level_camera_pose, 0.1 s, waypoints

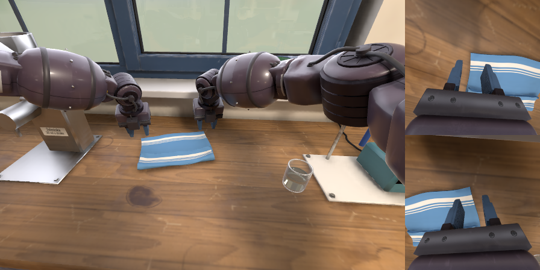R 13 344 578, -6 95 30, 98 1 18, 38. L -218 343 533, -5 95 30, 98 0 18, 40. Head 4 34. Camera 1283, 0 56 83, 100 0 0
R503586394494595530598501518038 L445586383495595530598500518040 E500500

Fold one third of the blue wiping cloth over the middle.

R501591401494595530598500517038 L444591389495595529598500518040 E501500
